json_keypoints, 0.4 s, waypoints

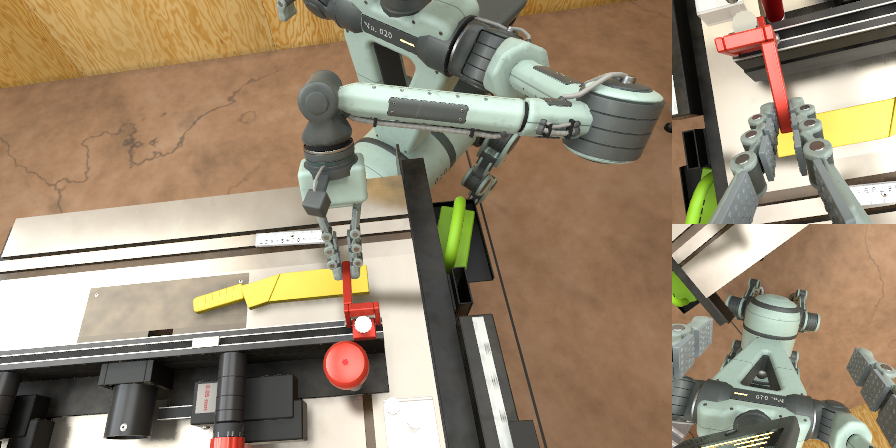R 407 -5 380, 0 0 -100, 0 -100 0, 116. L 567 273 157, 35 35 -87, 71 -71 0, 12. Camera 728 490 723, -31 -42 -86, -66 74 -12
{"right": {"points": [406.6, -5.1, 500.1, 406.6, 63.0, 380.1, 406.6, -73.0, 380.0]}, "left": {"points": [525.3, 231.4, 261.6, 578.3, 261.6, 157.1, 555.8, 284.2, 157.1]}}

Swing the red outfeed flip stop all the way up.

{"right": {"points": [407.2, -4.6, 499.9, 407.1, 63.5, 379.9, 407.2, -72.5, 379.8]}, "left": {"points": [529.3, 236.5, 268.4, 579.8, 267.1, 163.0, 560.2, 286.8, 163.0]}}
